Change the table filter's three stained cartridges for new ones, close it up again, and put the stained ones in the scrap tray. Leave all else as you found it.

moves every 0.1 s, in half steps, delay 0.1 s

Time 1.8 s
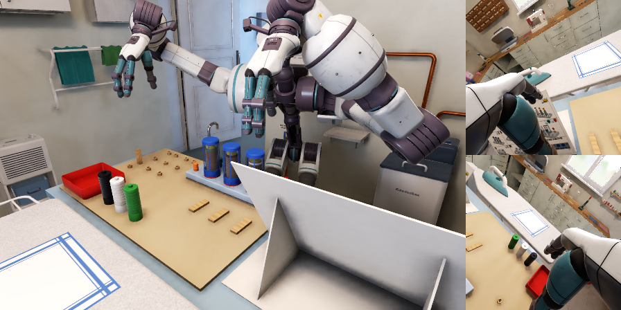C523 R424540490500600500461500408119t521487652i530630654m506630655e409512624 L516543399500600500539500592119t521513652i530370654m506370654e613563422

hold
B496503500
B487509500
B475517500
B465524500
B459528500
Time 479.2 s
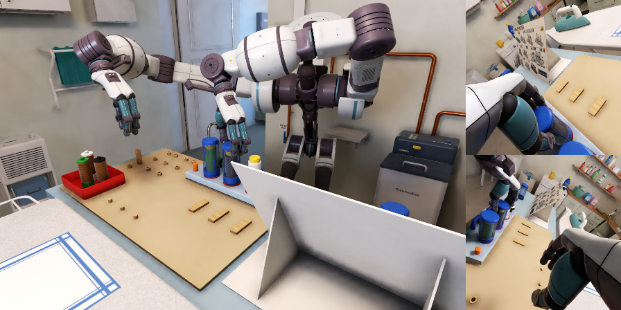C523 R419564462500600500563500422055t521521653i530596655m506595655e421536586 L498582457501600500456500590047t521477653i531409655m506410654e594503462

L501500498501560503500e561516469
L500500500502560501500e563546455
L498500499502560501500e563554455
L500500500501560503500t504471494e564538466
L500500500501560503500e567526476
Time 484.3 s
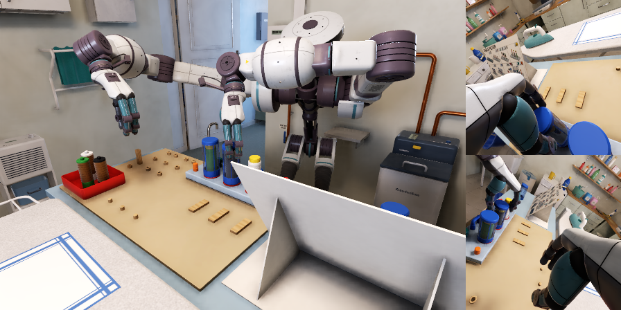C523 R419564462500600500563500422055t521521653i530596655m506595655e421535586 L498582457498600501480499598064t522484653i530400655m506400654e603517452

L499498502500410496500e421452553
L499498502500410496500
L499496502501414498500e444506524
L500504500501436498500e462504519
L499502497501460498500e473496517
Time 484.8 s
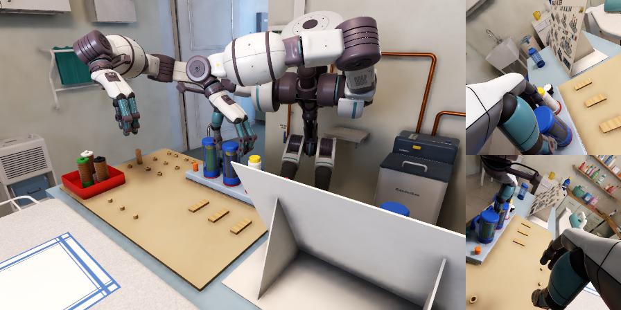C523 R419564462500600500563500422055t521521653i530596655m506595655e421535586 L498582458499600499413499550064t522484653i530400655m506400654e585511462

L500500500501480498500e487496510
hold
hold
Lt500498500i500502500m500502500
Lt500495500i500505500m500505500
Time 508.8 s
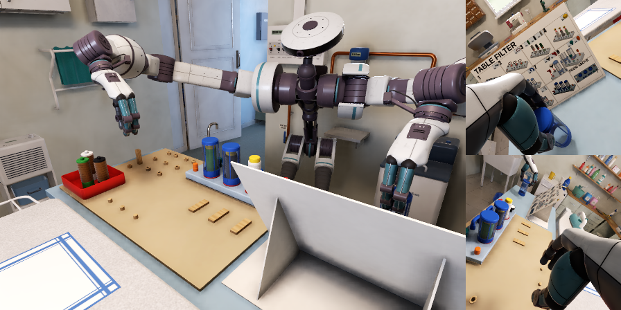C523 R419564462500600500563500422055t521521653i530596655m506595655e421535586 L587583385500600500565500576047t521478653i530410655m506410655e702542462

Re499504497 L498440499
L498440499
L499444502
L497446503
L492450508e489474500
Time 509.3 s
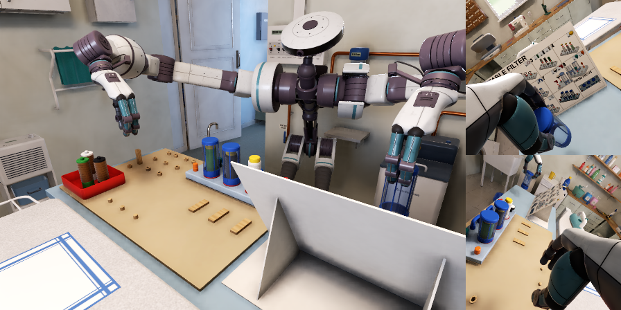C523 R419565462500600500563500422055t521521653i530596655m506595655e421535586 L586567384499600500565500576047t521478653i530410655m506410655e700537461

L486452513498496499500
L473452523501492498500
L461452531501490498500
L455458535500486500500
L452466536500484500500e469488485
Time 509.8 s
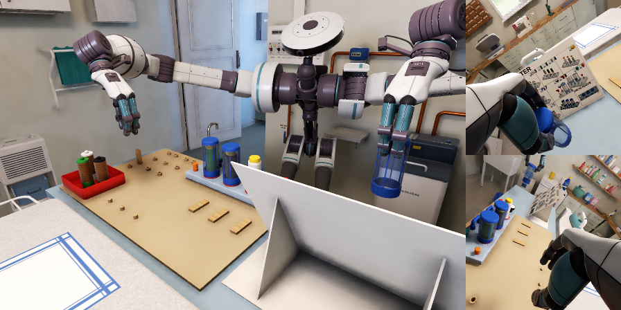C523 R419564462500600500563500422055t521521653i530596655m506595655e421535586 L581554389500600500561500579047t521478653i530410655m506410655e695530460

L457478534500482500500
L462488529500478500500
L466492529498474499500
L467494527498474499500
L468498525501474498500e464488487
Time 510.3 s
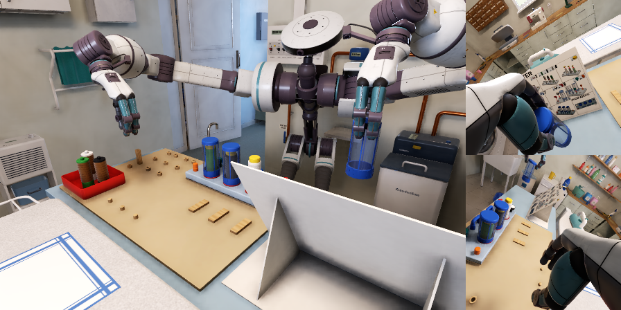C523 R419564462500600500563500422055t521521653i530596655m506595655e421535586 L570548398500600500544500590047t521478653i530410655m506410655e687525457

L469498526501474498500e459498483
L470500524500472500500e459496483
L468502525500472500500e458484487
L468500525500474500500e456476490
L469500526501474498500
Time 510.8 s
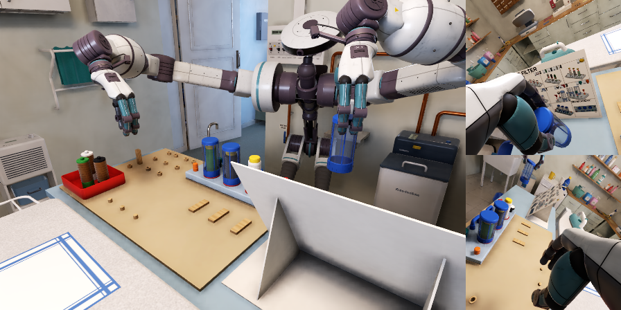C523 R419564462500600500563500422055t521521653i530596655m506595655e421535586 L561548405499600500519500598047t521478653i530410655m506410655e677522454

L468498524501472498500
L467498523501472498500
L466498525498474499500
L467500527498474499500e446472499
L467500527501472498500e446462505
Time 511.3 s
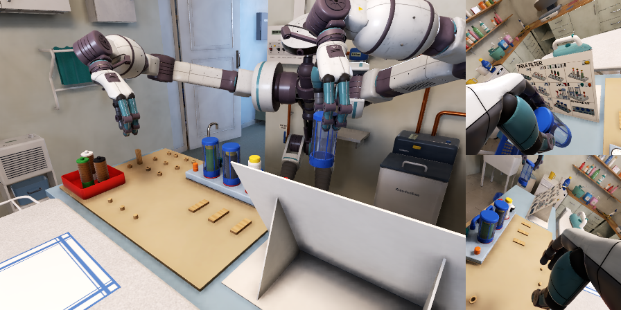C523 R419565462500600500563500422055t521521653i530596655m506595655e421535586 L552548412499600500493500600047t521478653i530410655m506410655e664517451

L468498525501472498500e444464505
L468498525500474500500e445474501
L469502526500474500500e446482499
L470502524501472498500
L468498524501472498500
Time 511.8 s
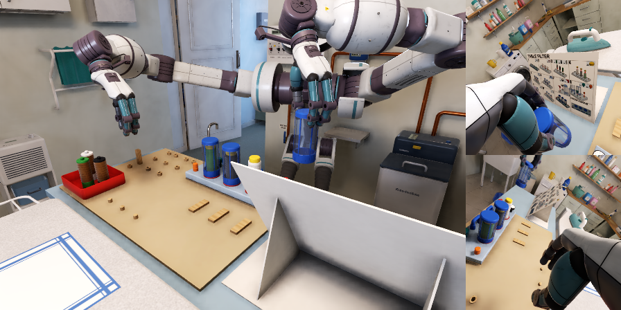C523 R419564462500600500563500422055t521521653i530596655m506595655e421535586 L544548419499600500467500595047t521478653i530410655m506410655e649509452

L469496526501474498500
L471496527500474500500e447472512
L471498527500472500500e447466517
L470498524500472500500e446464521
L468500525501474498500e443460526
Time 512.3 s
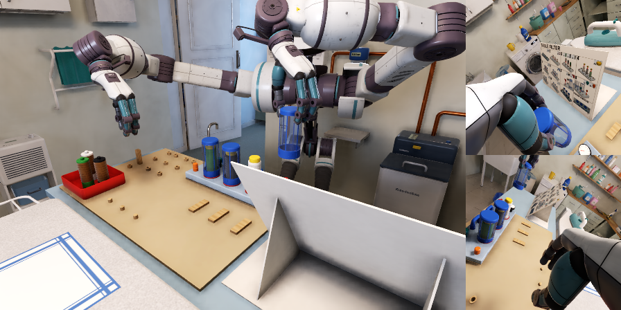C523 R419564462500600500563500422055t521521653i530596655m506595655e421535586 L535548426499600500444500583047t521478653i530410655m506410655e634503454

L467500527501474498500e444456531
L467500527498472499500e446458531
L469498528498472499500e446462531
L469498526500474500500e447466534
L468498525502474501500e447468534
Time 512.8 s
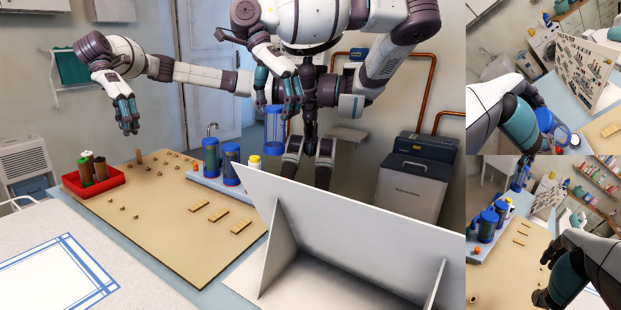C523 R419564462500600500563500422055t521521653i530596655m506595655e421535586 L527548433500600499424501565047t521478653i530410655m506410655e619493462

L468498524500472500500e446472536
L468496524500472500500e446474536
L471500522500476500500e452480532
L477502519500480500500e459486526
L484506513500484500500e470496515
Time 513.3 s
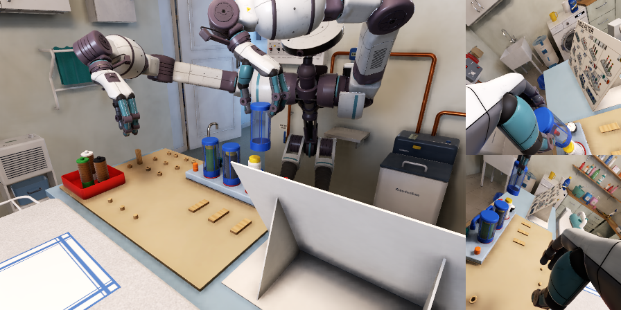C523 R419564462500600500563500422055t521521653i530596655m506595655e421535586 L518548440500600500410500544047t521478653i530410655m506410655e604485471

L490510509500490500500e481502505
L496518505e492504499
L499522502
L501518503
L502512501
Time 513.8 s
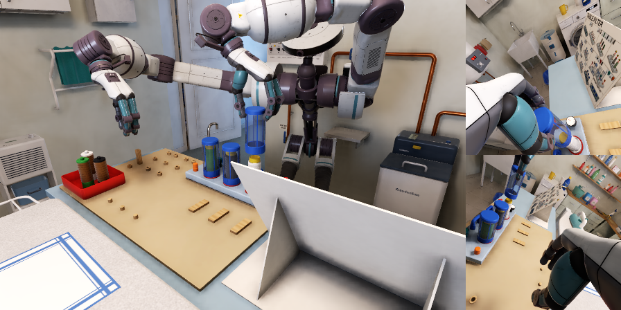C523 R419564462500600500563500422055t521521653i530596655m506595655e421535586 L516552442500600499407500536047t521478653i530410655m506410655e600486473

L500506500
hold
hold
hold
L500502500
L498504499
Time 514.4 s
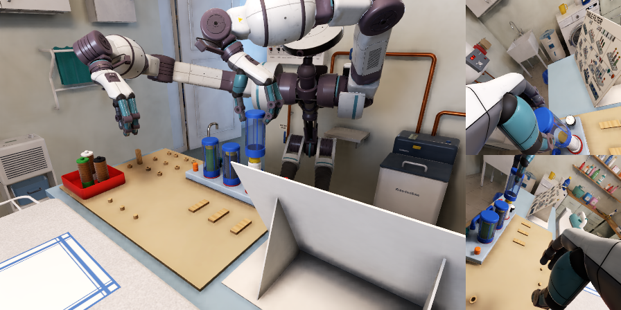C523 R419564462500600500563500422055t521521653i530596655m506595655e421535586 L516554442500600500407500536047t521478653i530410655m506410655e600486472

L498510499
L498516499
L498522499
L500526500
L500530500
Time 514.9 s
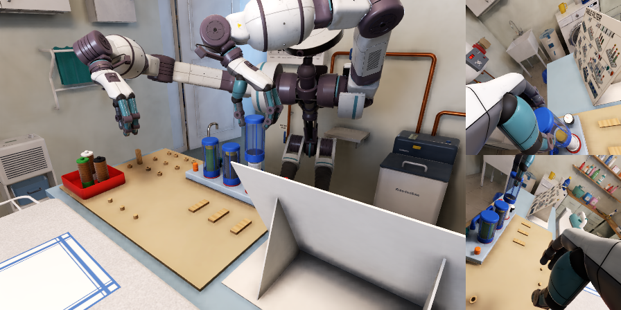C523 R419564462500600500563500422055t521521653i530596655m506595655e421535586 L515558442500600500407500536047t521478653i530410655m506410655e599488471

L501532498
L501536498e499510493
L502540501e499508493
L501540503e499512491
L502538501e498514490
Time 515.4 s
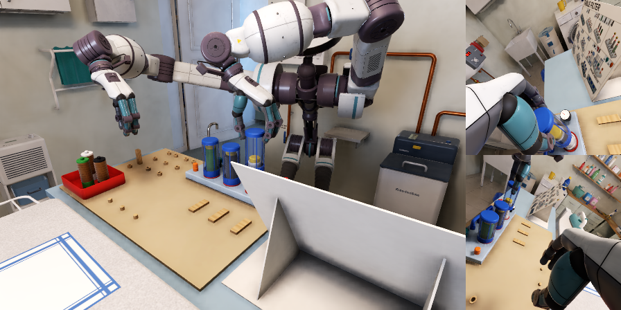C523 R419564462500600500563500422055t521521653i530596655m506595655e421535586 L515568442500600500407500536047t521478653i530410655m506410655e599491468

L500538500e498514490
L500534500e498514490
L499530502e497514492
L499524502e498510495
L500516500e499506497
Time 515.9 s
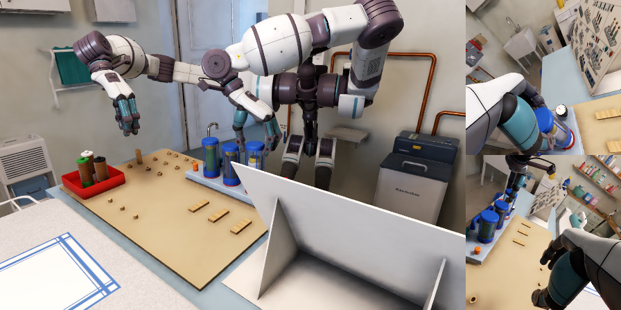C523 R419565462500600500563500422055t521521653i530596655m506595655e421535586 L515578442500600500407500536047t521478653i530410655m506410655e598495466

L501508498e501502498
hold
hold
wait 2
L500500500
L500502500
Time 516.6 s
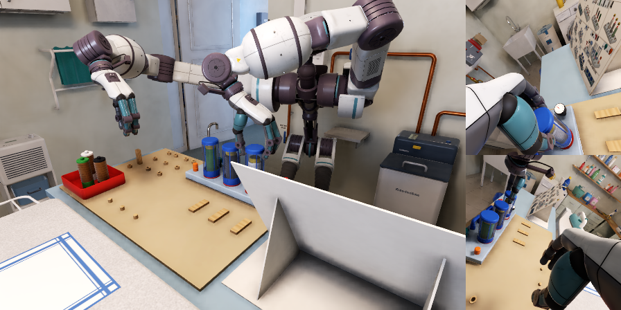C523 R419564462500600500563500422055t521521653i530596655m506595655e421535586 L515579442500600500407500536047t521478653i530410655m506410655e597496465

L500504500
L500506500
L500506500
L500506500
L500504500
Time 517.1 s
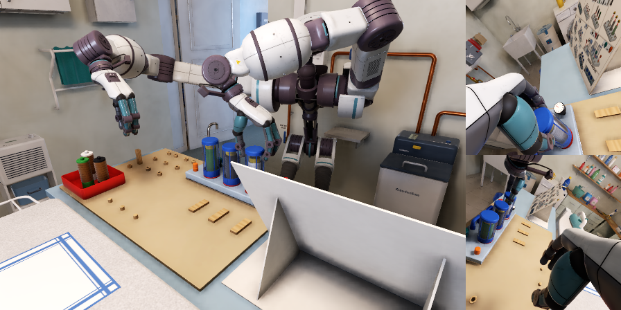C523 R419564462500600500563500422055t521521653i530596655m506595655e421535586 L515581442500600500407500536047t521478653i530410655m506410655e597497465

hold
L498504499
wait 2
L498504499500506500500t502472494i500518495m500510496
L498504499500512500500i500519495
L498504499500518500500
L498504499500524500500t503471494
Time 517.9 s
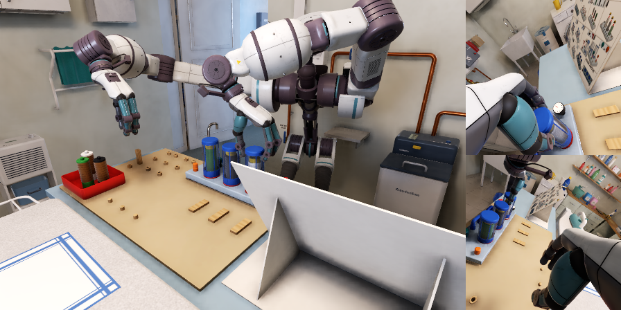C523 R419564462500600500563500422055t521521653i530596655m506595655e421535586 L515581442500600499408500540047t521477653i530410654m505410654e598496465

L498504499500532500500
L498506499500538500500
L498506499500546500500e536512481
L498504499500552500500e545518476
L498504499500554500500e548520475
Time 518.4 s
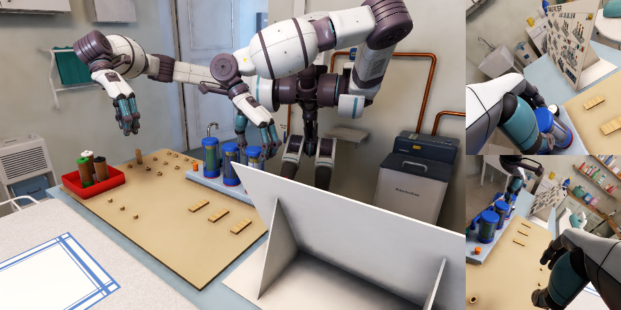C523 R419564462500600500563499422055t521521653i530596655m506595655e421535586 L515581442500600500426500567047t520477653i530410654m505410654e604497463

L500504500500552500500e553530468
L500504500500552500500e553528472
L500504500499554502500e553514481
L499504502499554502500e556520480
L500504500500554500500e558542470
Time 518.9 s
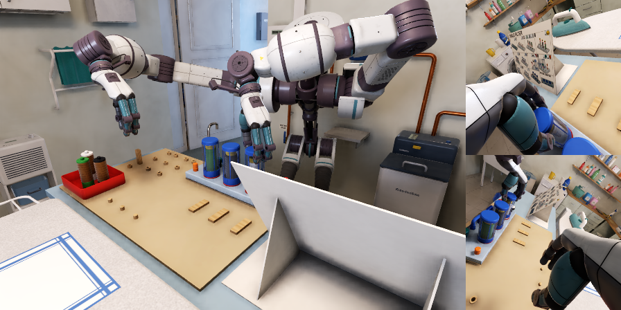C523 R419565462500600500563500422055t521521653i530596655m506595655e421535586 L515581443500600500467500594047t521478653i531410654m505410654e618502456

L500504500500554500500e559544473
L500504500499554502500e559548473
L502504501499552502500e560558471
L503504499502552501500
L503504499500554500500
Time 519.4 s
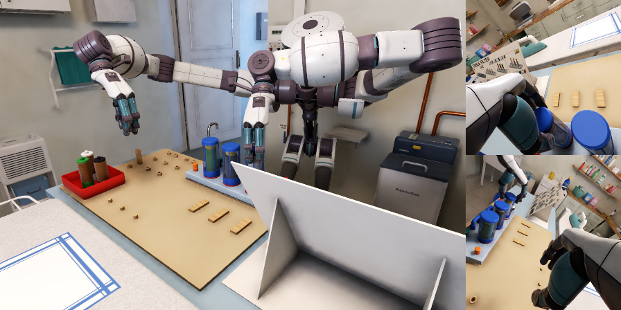C523 R419564462500600500563499422055t521521653i530596655m506595655e421535586 L515581443500600500516500599047t521477653i531410654m505410654e633514449

L503504499499554502500
L503504499501552503500e554528495
L503502499502552501500e550526495
L501502498500554500500e544530495
L501502498499554502500e539532495
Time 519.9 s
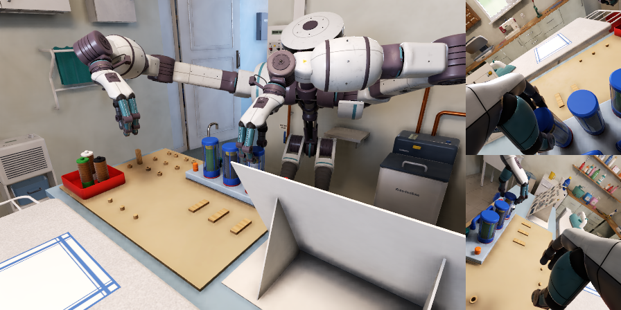C523 R419565462500600500563500422055t521521653i530596655m506595655e421535586 L515581443500600500562500579047t522477653i531410654m505411654e646522446

L503502499501552503500e539534495
L501502498501552503500e528534495
L501502498502554501500e520536493
L501500498502554501500e514536493
L501500498502548501500e508534492
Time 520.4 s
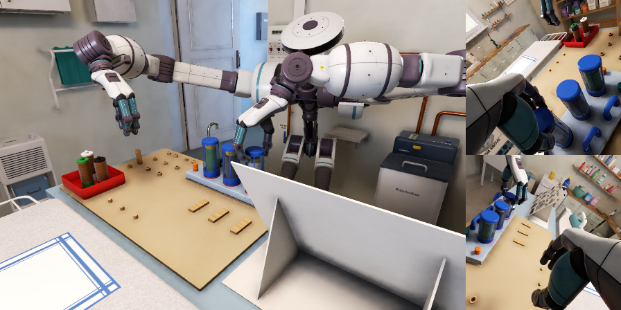C523 R419564462500600500563500422055t521521653i530596655m506595655e421535586 L515581443500600500592500539047t522477653i531410654m505411654e654530445

L501500498502540501500e503532493
L501500498501534503500e498526495
Re500502500 L500500500499528502500
L500500500500522500500e493518495
L500502500502516501500e493518495
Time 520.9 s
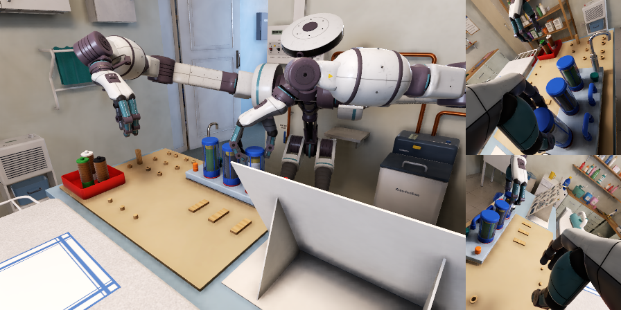C523 R419565462500600500563500422055t521521653i530596655m506595655e421536586 L515581443500600500600500504047t522477653i531410654m505411654e654536443

L501502498502508501500e499512497
hold
hold
Lt501485498i499510498m501505499
Lt501500500i500500501m500501500
